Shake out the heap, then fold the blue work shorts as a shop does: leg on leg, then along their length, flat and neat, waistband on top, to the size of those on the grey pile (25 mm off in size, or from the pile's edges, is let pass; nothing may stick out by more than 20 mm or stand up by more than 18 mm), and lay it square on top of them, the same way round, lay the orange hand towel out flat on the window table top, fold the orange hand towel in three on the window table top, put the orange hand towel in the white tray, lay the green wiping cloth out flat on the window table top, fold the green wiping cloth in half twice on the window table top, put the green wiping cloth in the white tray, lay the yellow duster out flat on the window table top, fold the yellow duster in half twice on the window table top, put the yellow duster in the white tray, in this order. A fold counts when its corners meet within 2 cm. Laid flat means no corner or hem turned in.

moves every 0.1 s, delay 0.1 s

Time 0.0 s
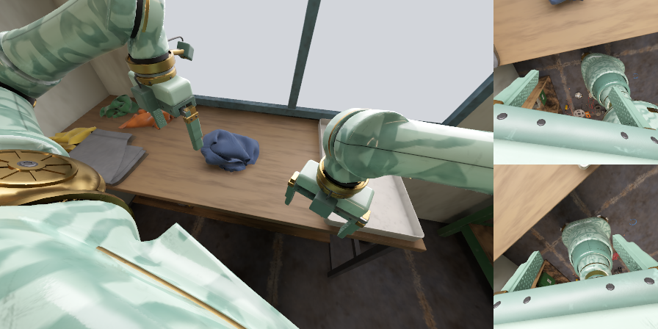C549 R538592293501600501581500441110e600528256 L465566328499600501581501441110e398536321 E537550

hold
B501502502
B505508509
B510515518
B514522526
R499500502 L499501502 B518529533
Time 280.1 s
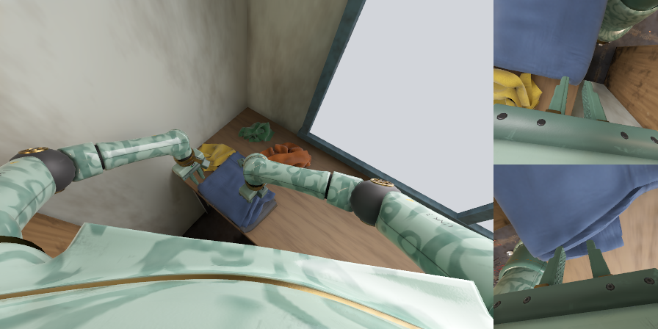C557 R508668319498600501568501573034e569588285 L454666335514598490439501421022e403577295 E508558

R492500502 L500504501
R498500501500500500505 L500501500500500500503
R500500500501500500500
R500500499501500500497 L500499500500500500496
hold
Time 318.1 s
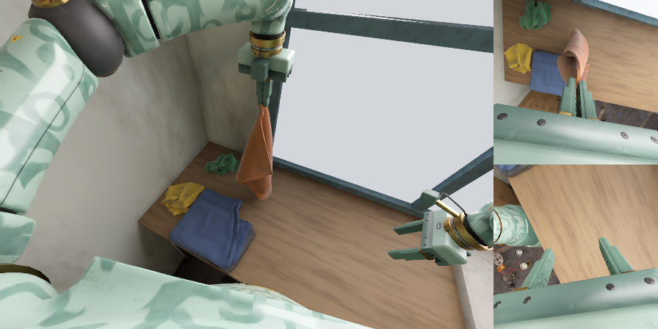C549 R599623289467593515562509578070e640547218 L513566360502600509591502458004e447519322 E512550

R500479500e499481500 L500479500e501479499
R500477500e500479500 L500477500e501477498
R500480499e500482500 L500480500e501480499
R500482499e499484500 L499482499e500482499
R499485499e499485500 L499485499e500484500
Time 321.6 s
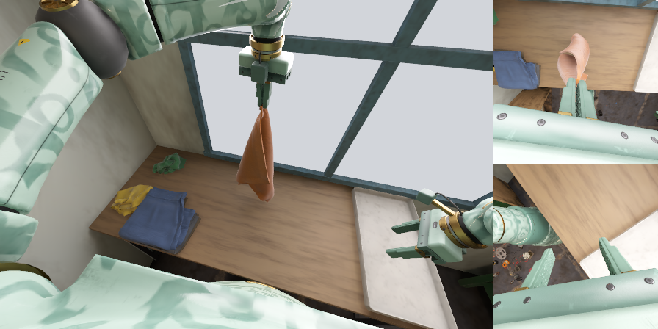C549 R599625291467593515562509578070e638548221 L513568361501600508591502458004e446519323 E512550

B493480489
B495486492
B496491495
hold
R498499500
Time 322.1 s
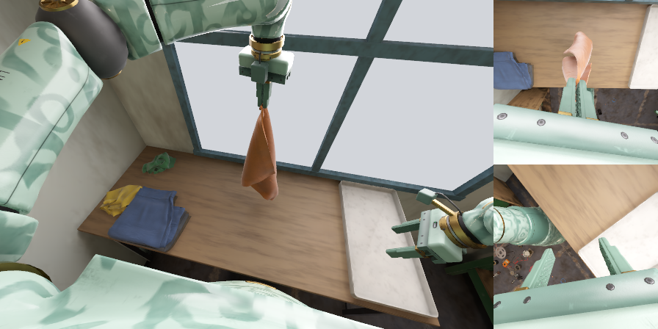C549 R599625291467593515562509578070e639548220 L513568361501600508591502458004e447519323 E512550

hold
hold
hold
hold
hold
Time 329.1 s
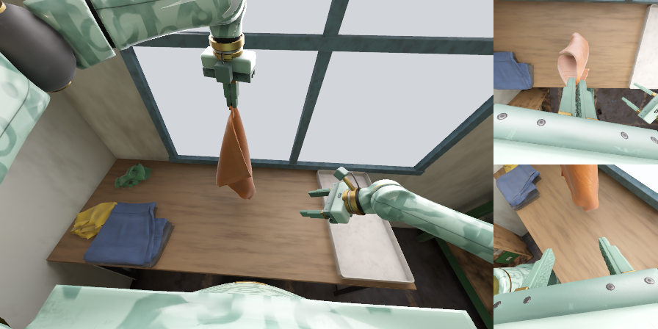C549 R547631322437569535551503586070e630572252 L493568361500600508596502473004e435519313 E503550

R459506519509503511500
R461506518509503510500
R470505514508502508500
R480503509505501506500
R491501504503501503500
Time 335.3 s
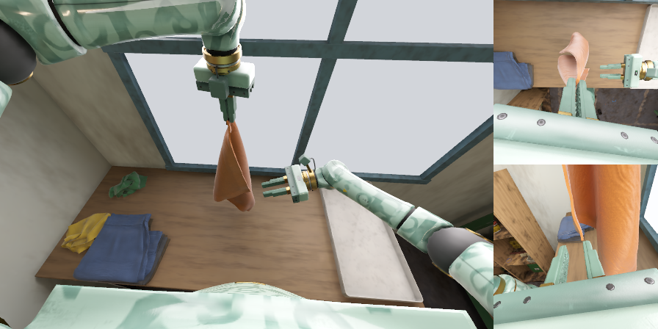C549 R515626332404526490490500599024e600589276 L492568345500600508596502473004e425515310 E503550

R498498504500494502500
hold
hold
hold
hold
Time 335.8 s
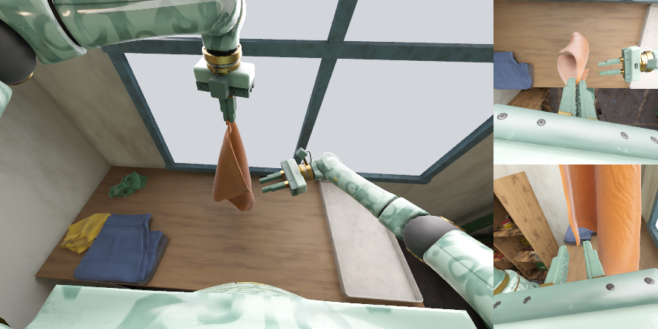C549 R514625334404522481480500598024e593590281 L492568345500600508596502473004e426515310 E503550

hold
hold
hold
hold
hold
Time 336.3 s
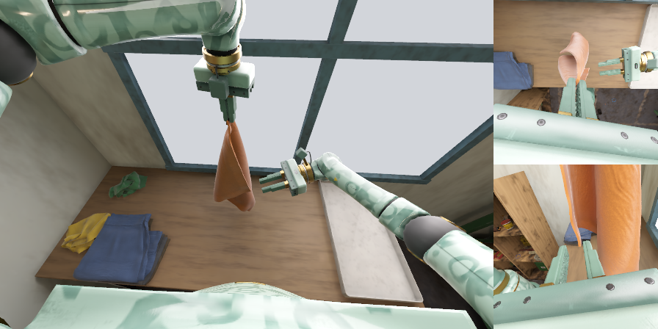C549 R514625334404523481480500598024e593590281 L492568345500600508596502473004e425515310 E503550

hold
hold
R494501499
R487502499500500500505e489507499
R482503498
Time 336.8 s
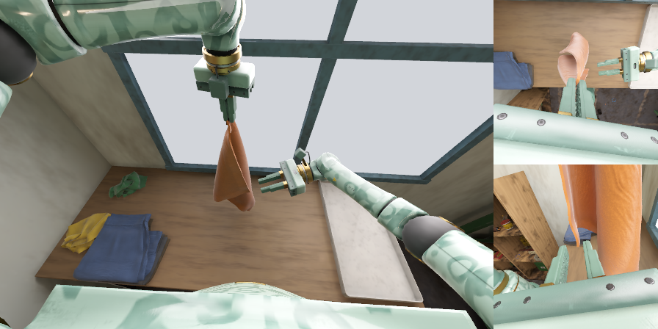C549 R512625334404523481480500598024e593590281 L492568345500600508596502473004e425515310 E503550

R479504498
R477505497500500499497
R476506496
R480505496
R485504497
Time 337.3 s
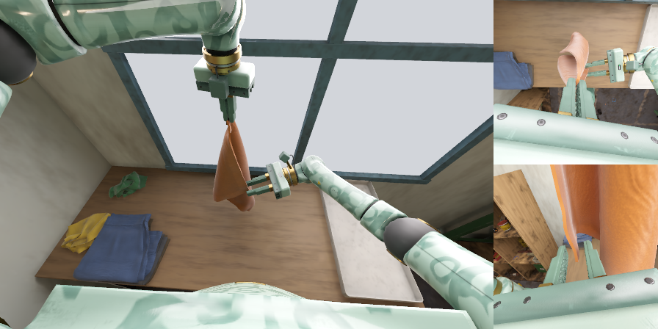C549 R501628332405523481480500598026e585593281 L492568345500600508596502473004e426515310 E503550

R492502498
hold
hold
R501500499500500500484
hold
hold
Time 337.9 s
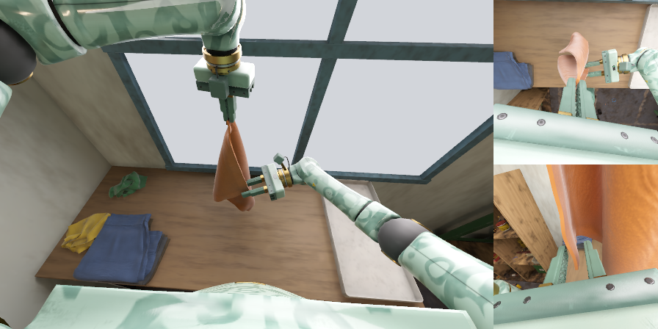C549 R498629332405523481480500598018e583594281 L492568345500600508596502473004e425515310 E503550

R500499500
R500499500500500500497
hold
hold
hold
R500500499501500500495
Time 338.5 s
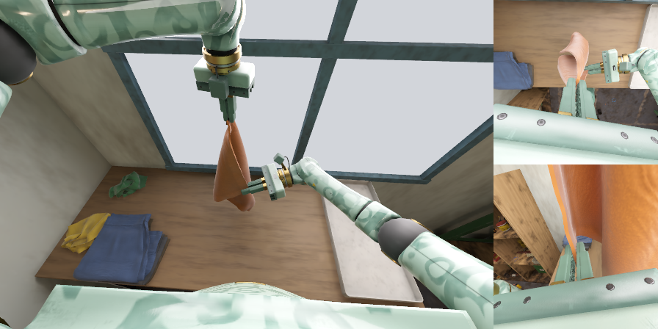C549 R498629332405523481480500598005e583594281 L492568345500600508596502473004e425515310 E503550

hold
hold
hold
hold
hold
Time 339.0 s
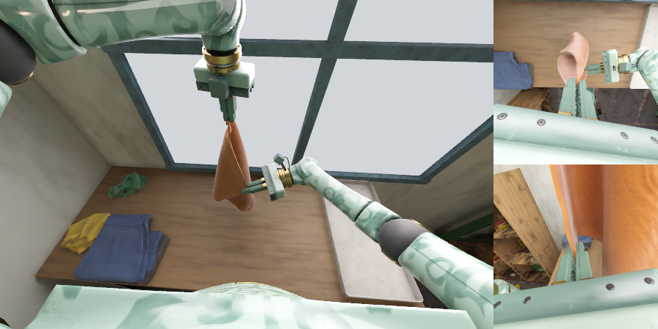C549 R498629332405523481480499598003e583594281 L492568345500600508596502473004e425515310 E503550

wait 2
R505497500500501497500 L498501499500499500500
R510494501501501493500 L495502499501498500500
R517490501501502489500 L492503498501496499500
R522488501502503486500 L490504496501494499500
R523486500502503484500 L489505495502494500500
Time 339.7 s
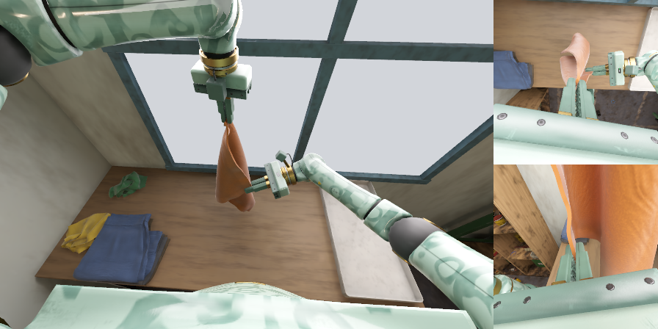C549 R502627332407532483482500598003e589591281 L490569345500600509597502477004e423516310 E503550

R523485500502503484500 L489505496502494500500
R523485501502503484500 L489505496501494499500
R523485502502503484500 L489505497501494499500
R524484501502503483500 L490505497502494500500
R525484500502503483500 L491505498502494500500
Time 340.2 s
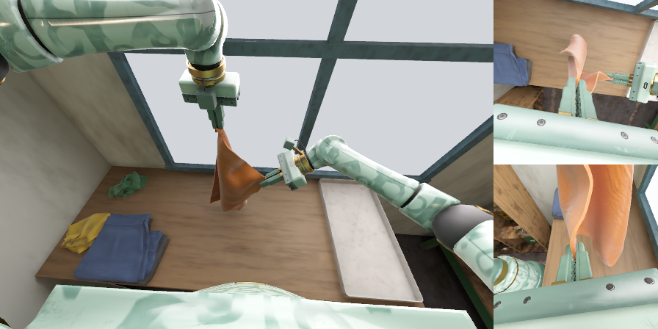C549 R515619333420559491489500599003e604580283 L484572343500599512599501488004e417516308 E503550

R522483501502503484500 L493506497501494499500
R518483503502503484500 L494507497501494499500
R515483503503504484500 L495509498501494499500
R513483502503504484500 L496509498501494499500
R513481501503504483500 L497509498501494499500
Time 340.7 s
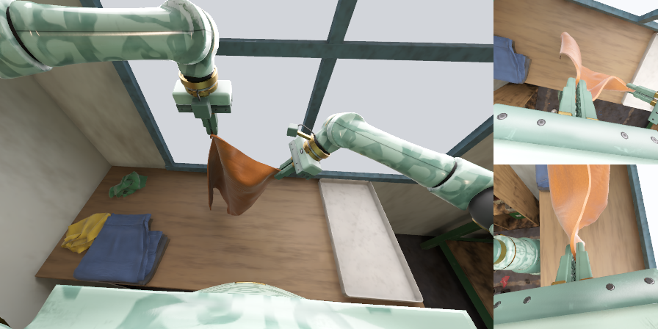C549 R526610334441580499495498600003e611566286 L480576342500599515600501499004e413517307 E503550

R513480501504504483500 L498508497501494499500
R513479503504504484500 L498509497501494499500
R513478505503504484500 L498510497501494499500
R513478504503504484500 L498510498500495499500
R512478503503503484500 L497509498500495499500
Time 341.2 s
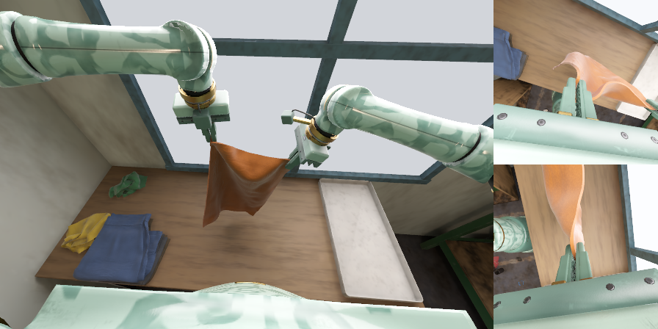C549 R533599336467594509501491600003e610552292 L479581341500599516600499510004e411519306 E503550

R512478503504503484500 L498509498501494499500
R512478502504504484500 L498509498501494499500
R510481501503503487500 L498506498501496499500
R507486501501502491500 L499504499501497499500
R503493500501501495500
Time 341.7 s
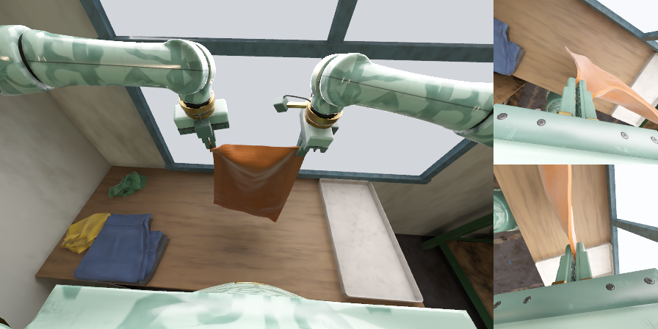C549 R540588338495598517504484599003e606538297 L478586340500599517598497519004e410521306 E503550

L500500499500499500500
hold
hold
hold
R500499500
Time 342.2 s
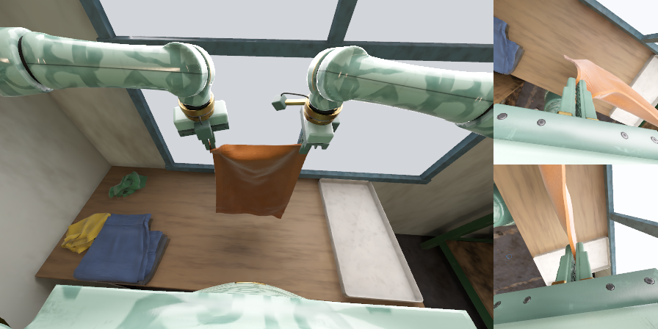C549 R540586338500598517504483598003e605535298 L478587340500598517598497521004e410521306 E503550

hold
R501499500500501500500
hold
R500500499
hold
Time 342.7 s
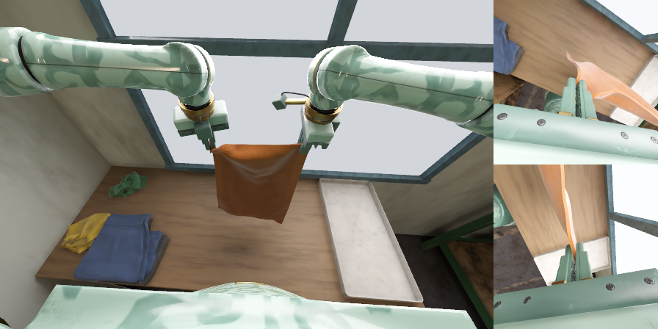C549 R541586338500599517505483598003e605535298 L478586340500598517598497521004e410521306 E503550

hold
hold
hold
hold
hold
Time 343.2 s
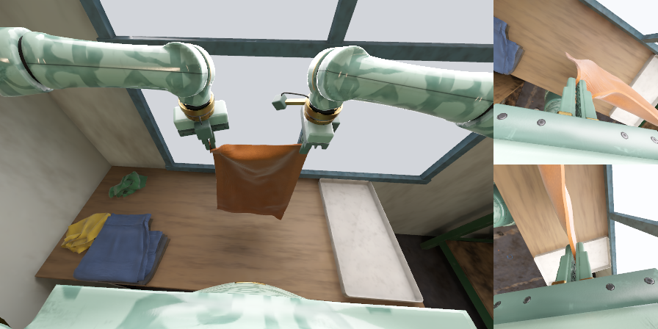C549 R541586338500599517505483598003e605535298 L478586340500598517598497521004e410521306 E503550

hold
hold
hold
hold
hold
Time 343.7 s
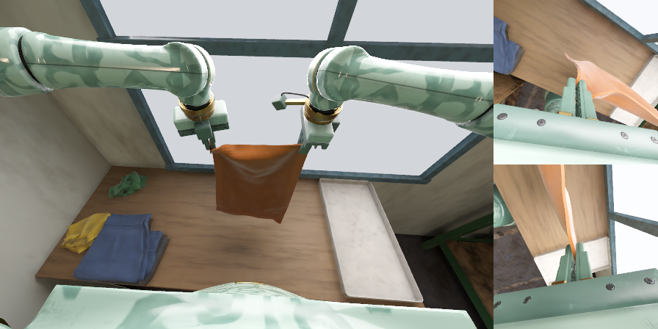C549 R541586338500599517505483598003e605535298 L478586340500598517598497520004e410521306 E503550

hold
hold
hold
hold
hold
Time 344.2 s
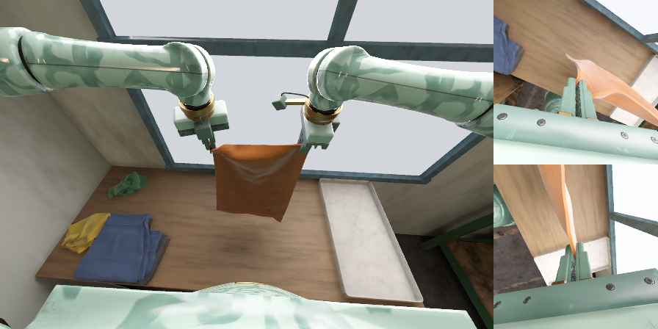C549 R541586338500599517505483598003e605535298 L478586340500598517598497521004e410521306 E503550

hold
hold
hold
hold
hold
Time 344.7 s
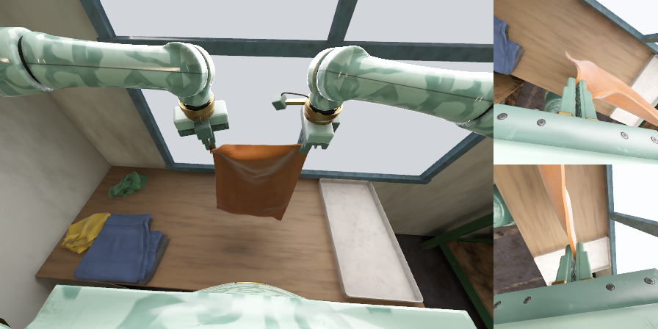C549 R541586338500599517505483598003e605535298 L478586340500598517598497521004e410521306 E503550

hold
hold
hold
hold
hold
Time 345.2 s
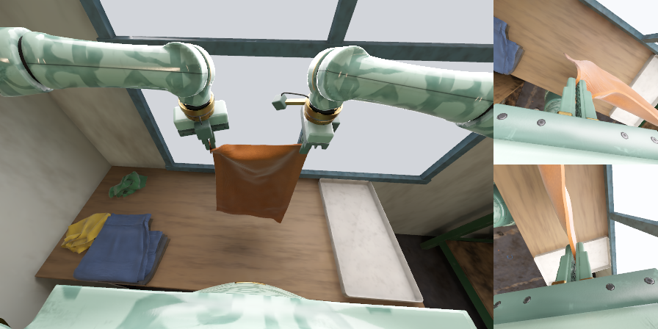C549 R541586338500599517505483598003e605535298 L478586340500598517598497521004e410521306 E503550

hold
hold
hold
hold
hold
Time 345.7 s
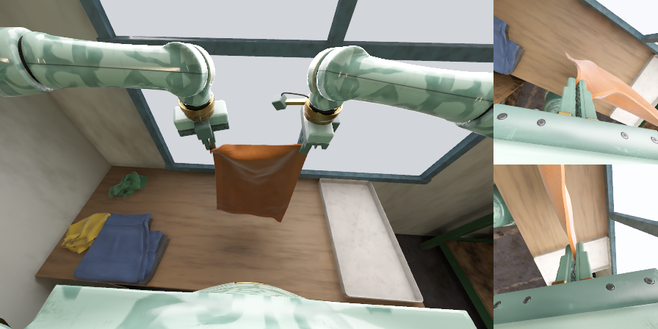C549 R541586338500599517505483598003e605535298 L478586340500598517598497521004e410521306 E503550

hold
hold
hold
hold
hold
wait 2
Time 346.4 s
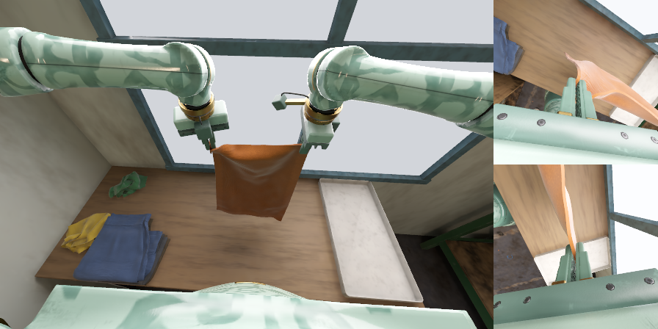C549 R541586338500599517505483598003e605535298 L478586340500598517598497521004e410521306 E503550

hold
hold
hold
R500500507502500500500 L500500508501500500500
R501500516505500500500 L501501517503500500500
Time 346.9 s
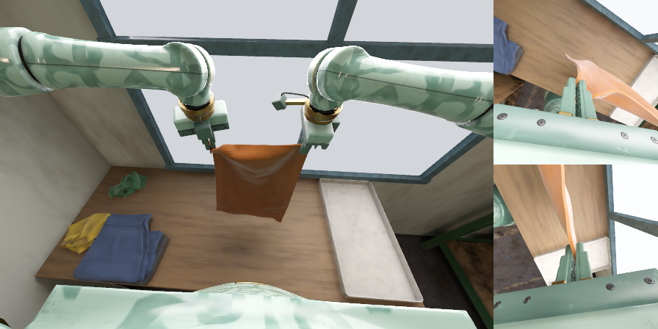C549 R541586338500598517505483598003e605535298 L478586341500598517598497520004e410521306 E503550

R502501528509500499500 L502502529506500500500
R502502538512500499500 L502502540508500499500
R502502545514500499500 L501502546509500499500
R502502548515500500500 L501502548510500499500
R503501548516500500500 L502503547510500499500
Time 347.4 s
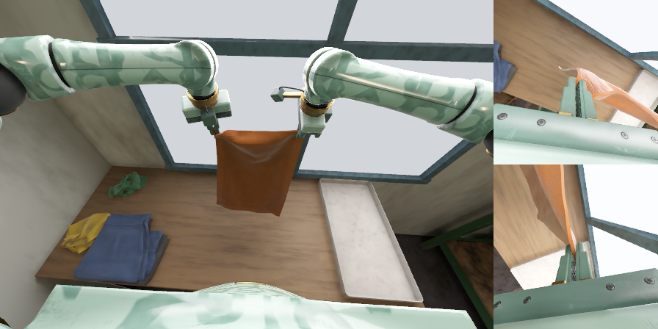C549 R541588356501594535504465594003e602539300 L479588360500596528598494520004e414525309 E503550

R505502548516500499500 L503504546510499499500
R505502547516500499500 L503503547510500499500
R505504547516500499500 L502503547510500499500
R503504546516499499500 L502503547510500499500
R501504543515499499500 L503504545510500499500
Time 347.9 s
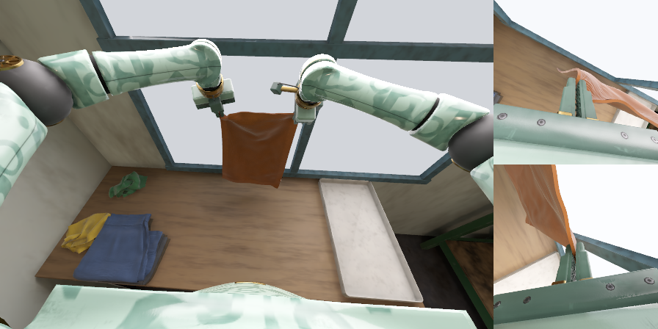C549 R543590382502582558504442581003e596546302 L480590385501590543598490519004e423532312 E503550

R501510535512500499500 L503510537508500500500
R502518527509500500500 L502519528506500500500
R501527515506500500500 L502528516
R500534505e494515499 L501534506503500499500
R498538496 L500537497
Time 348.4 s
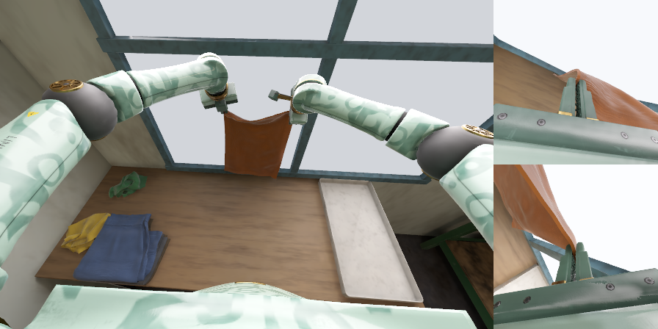C549 R544599397502572570503430572003e588553304 L481600400501586551598488518004e436541314 E503550

R497538489500500500500 L500538489500500500500
R498537482498500500500 L499538482e494514498
R500537477 L498538476498500500500
R500537473498500500500 L498537473
R498538471497500500500 L497537471498500500500
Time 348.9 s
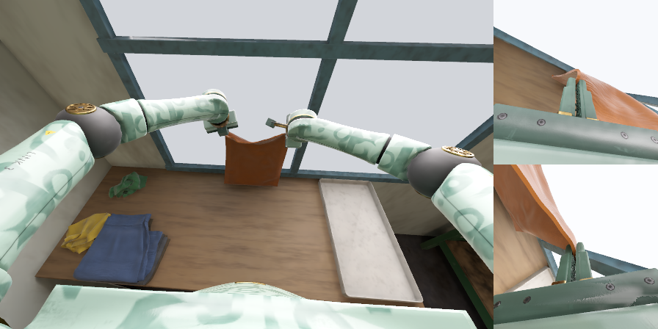C549 R543620389502573568503431573003e589563301 L480621392501586550598488518004e433551313 E503550

R498535470497500500500 L496534471497500500500
R497532468497500501500 L496532470497500500500
R497531467496500501500 L497531468498500500500
R497530466496500500500 L499530465498500500500e489511495
R497530464496500500500e507513489 L498529464497500500500
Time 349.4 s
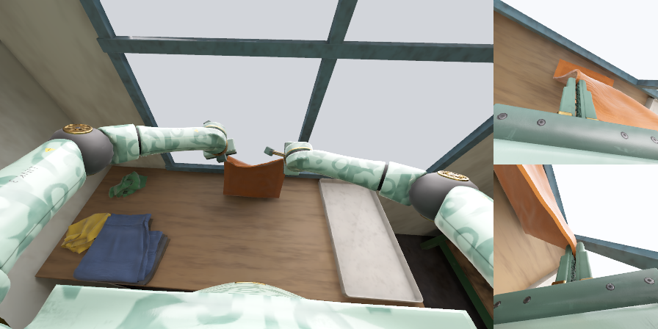C549 R542638372502577564504436577003e593572295 L479639376501588547598489518004e426559310 E503550

R499529462496500500500 L498529462497500500500
R500528462496500500500 L498528463497500500500
R498528462497500500500 L499529463497500500500
R498527464497500500500 L498528464
R498527465496500500500 L497528464498500500500
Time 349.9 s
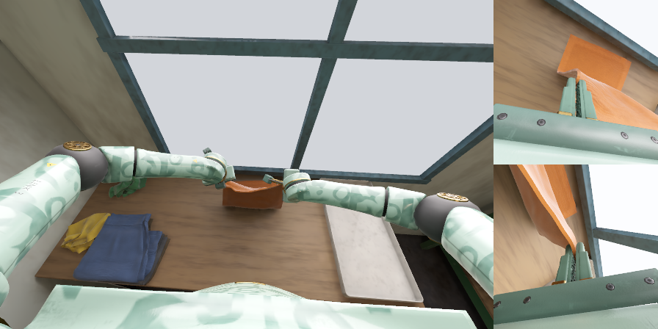C549 R541653353502581559504441581003e596580288 L478654357501591543598490518004e421566306 E503550

R498528465496500500500 L497527464497500500500e496514491
R498528465496500500500 L497527465
R498529465496500501500 L497527466498500500500
R499530464496500501500e500513487 L497529465497500500500
R499529464496500500500 L498530464497500500500
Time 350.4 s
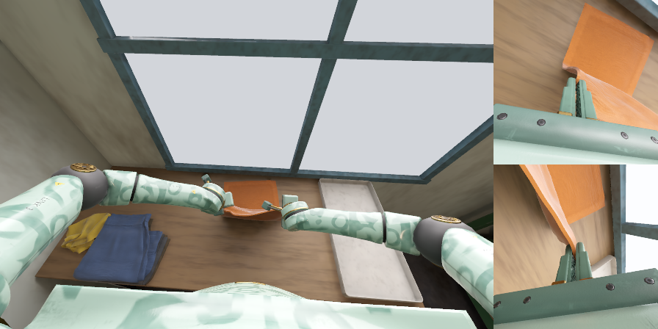C549 R541669334501585553504447585003e597588280 L477670338501592539598491519004e419575300 E503550

R498528465496500500500 L499531462498500500500e503519487
R496528464497500500500 L499529463498500500500
R496529463497500500500 L500528465498500500500
R497530463496500500500 L499528465497500500500
R498529464496499500500 L498527465e504518486
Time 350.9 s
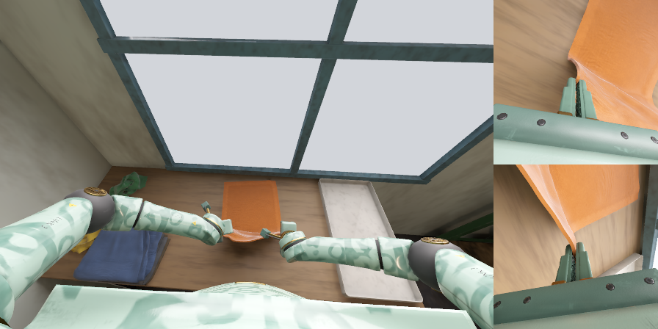C549 R539685315502588548504452588003e595596272 L477686319501594534598492519004e420586293 E503550

R498527466497500501500 L498525467498500500500
R499525467498500501500e494510487 L498524469
R498522469498500500500 L498522471499500500500
R498521471 L498521473499500500500
R498520472498500500500 L498520474
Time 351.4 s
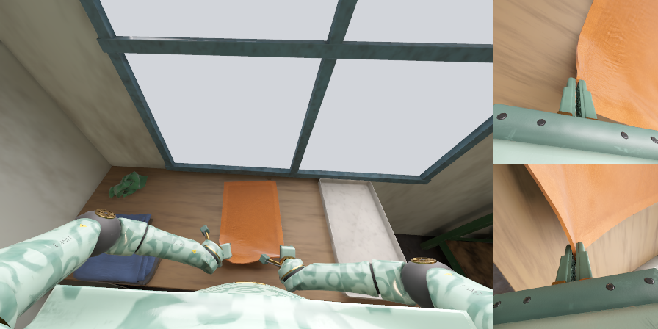C549 R538699297501590544504456590003e591602264 L476699302501595532598493519004e422595285 E503550

R499519473 L497520474499500500500
R499519473 L497520474e507512486
R499518474499500500500 L498518475499500500500
R499514480 L499514480
R499509486499500500500 L500509486
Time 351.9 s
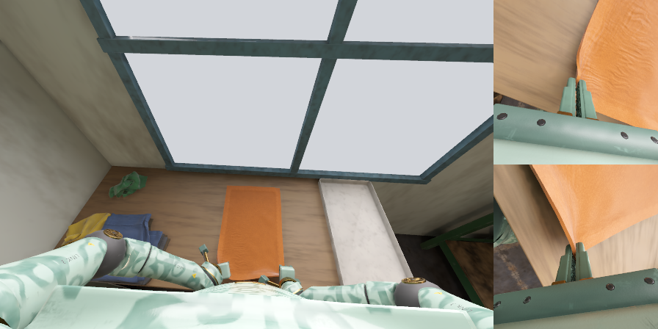C549 R538709283501591542504458590003e587607256 L474710289501595530598493519004e426602277 E503550

R500504493 L500504493
L500501498
R500500500
hold
L500500499499500500500
R500501499 L497502498497503501500
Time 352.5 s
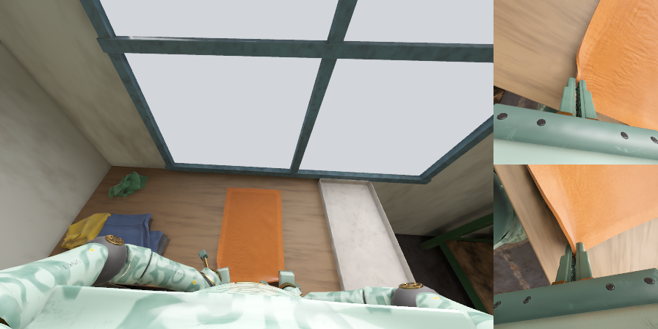C549 R538711281501591542504458591003e585608254 L474711286501595530598493519004e426603274 E503550

R500503498500500500514 L495503496494506502514
R500503496499500500506 L494503496493506502506
R499501495498500500506 L493502497494505502508
R499499493498500500500 L493500498496503502500
R500497492497500500526e504498503 L494498498497502501520
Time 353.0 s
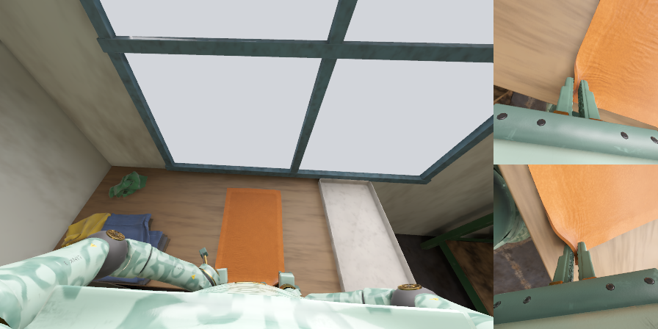C549 R538712279501591541504459591008e585609253 L472713284500598521599497512014e426602277 E503550

R500496491496500500500 L493496498497502501500
R501493492495500501500 L492494499498502501500e494493508
R503486491492500501500 L488489501498503500500
R505480491489500501500 L484483501497504500500
R507478497488501501500 L483480505497506501500
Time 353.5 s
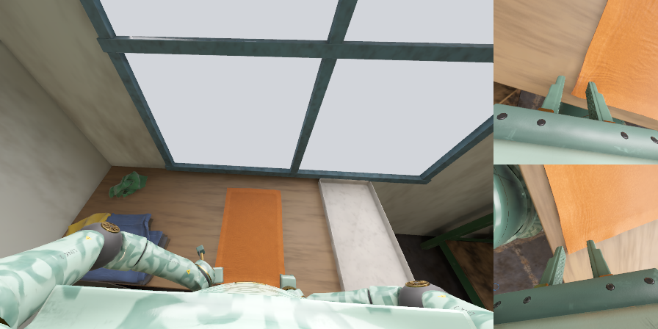C549 R538708275500595533504468594034e589607255 L468710284500599517600499507034e422598280 E503550

R509479507489503501500 L485479510497508501500e479484509
R514481520492506501500 L490480519497512501500
R518482530494508501500 L493481527496514502500e492480517
R521482535494509501500 L494481532496516502500e494480518
R521481536494509501500 L493480532496516501500e493480515
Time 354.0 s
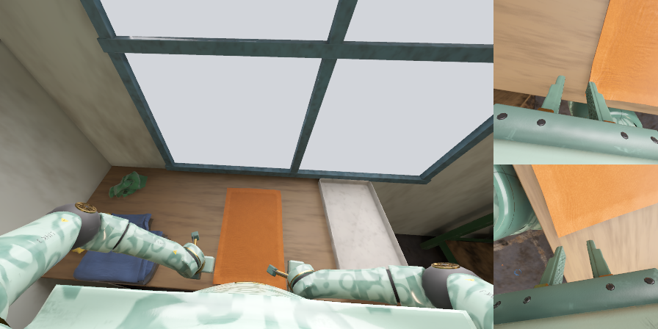C549 R544697281500599516512484598034e600599262 L461699291500599511599501489034e413589287 E503550

R520481537494509501500 L493478531497516501500e493479514
R519482537495509501500 L492477530497516502500
R520483537495510501500 L492478529496516502500e497478515
R521483536495509501500 L493479529496516501500e495483510
R519483532495508501500 L493481526497514501500
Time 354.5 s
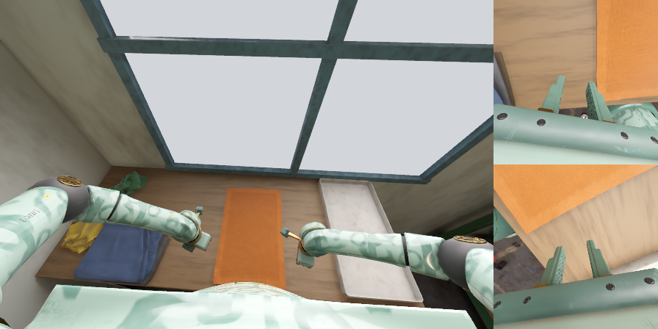C549 R555687301500600506529494595034e605589271 L456687308500600505592502460034e410577295 E503550

R515484524496507501500 L494483521498511501500
R509490513498504501500 L497490512498507501500
hold
hold
hold
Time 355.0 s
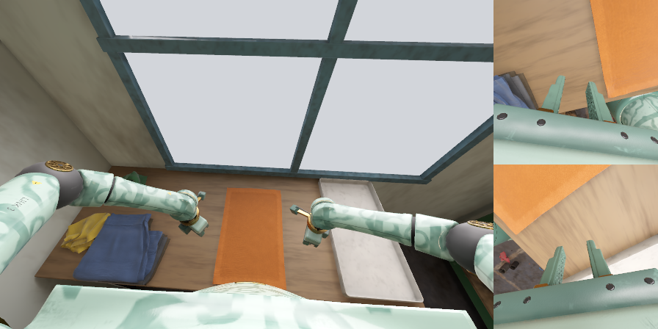C549 R561681311498600500539501592034e607584275 L454681317499600500584501445034e409571298 E503550

hold
hold
R500499500
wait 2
Re502500503 L499499500e497502500
Re503502503 Le495503500
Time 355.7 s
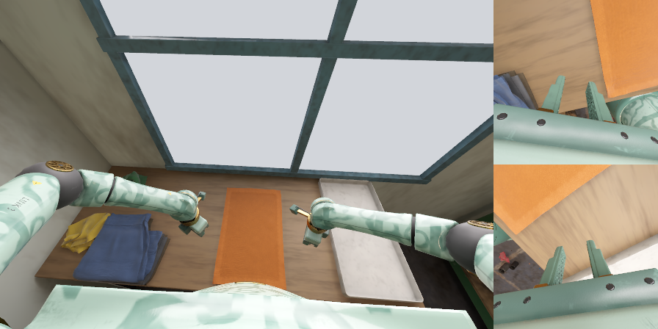C549 R561681311499600500538500592034e607584275 L454681316499600501584501445034e409571298 E503550

Re504504501 Le495503501
Re505505501 Le496503502
Re505506501 Le495504502
Re505506501 L500499499e494504501
Re506507501 Le494504501
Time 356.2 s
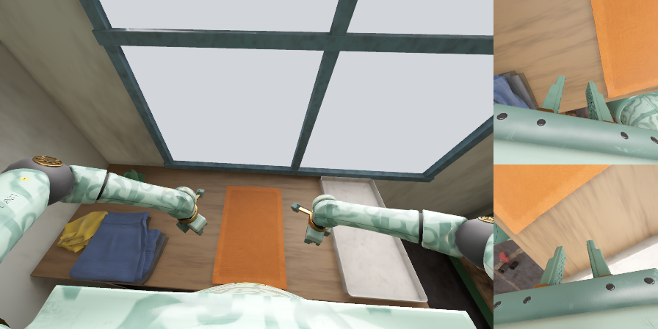C549 R561675311499600500538500592034e610581276 L454675316499600501584501445034e407568299 E503550

Re506508501 Le494505502
R500499500e507509501 Le494506502
Re507509501 Le493506502
Re507510501 Le493507502
Re507510502 Le493507502
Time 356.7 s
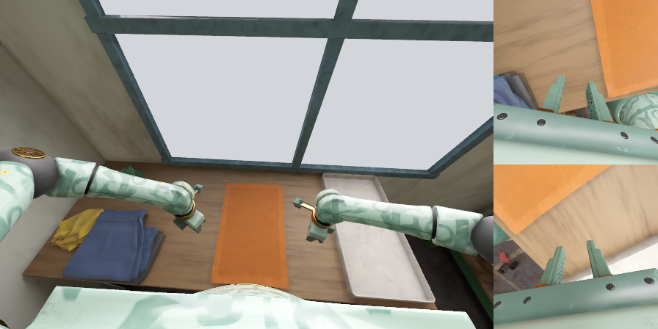C549 R561667310499600500538500592034e613576276 L454666316499600501584501445034e403562299 E503550

Re507510502 Le493508502
Re507511502 Le493508501
Re507511502 Le493508501
Re507511502 Le493508502
R500499500e506512502 Le493508501
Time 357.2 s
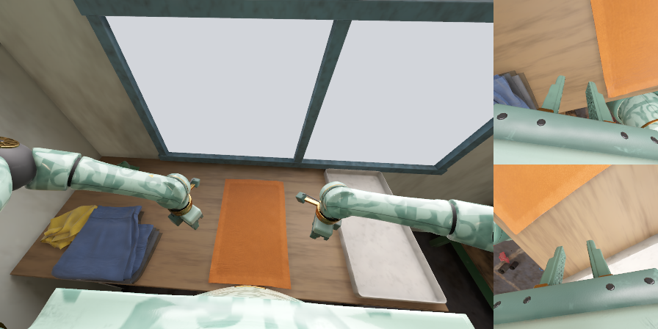C549 R561656309498600501538500592034e617571275 L454655314499600501584501445034e399555298 E503550

Re506511502 Le494508501
Re505511503 Le494508501
Re505511503 Le494509501
Re505511503 Le494509501
Re505511503 Le495508501
